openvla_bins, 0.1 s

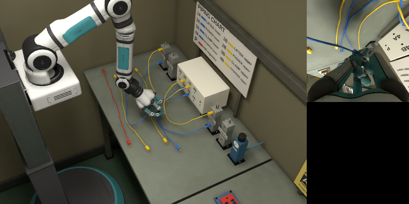R 33 47 1726, 67 59 45, 72 -37 -59, 24, tips 0 32 90, 9 -1 145, -3 -11 124, 8 -14 107, -10 -1 145. Base. Camera 1398, 0 -68 -73

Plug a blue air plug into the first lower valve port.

127 117 138 128 118 119 49 128 128 128 128 128 128 128 128 128 128 128 128 128 128 128 128 128 128
